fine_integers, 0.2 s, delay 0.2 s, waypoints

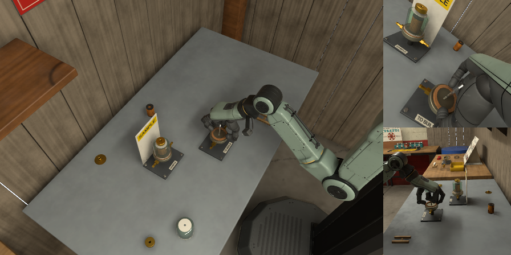R 481 -107 67, 1 5 -100, 97 -25 0, 30, tips 22 22 132, 21 90 133, 8 53 77, -13 51 70. Camera 414 503 974, 16 -55 -82, -96 -27 0
48087,-10714,6680,-24579,-18965,-627,3019,2197,2241,13178,2142,8998,13347,828,5342,7748,-1349,5058,6951

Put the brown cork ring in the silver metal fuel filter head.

48090,-10754,6476,-24696,-19047,-321,1517,2182,2534,13103,2131,8808,13345,823,5346,7830,-1352,5061,6943
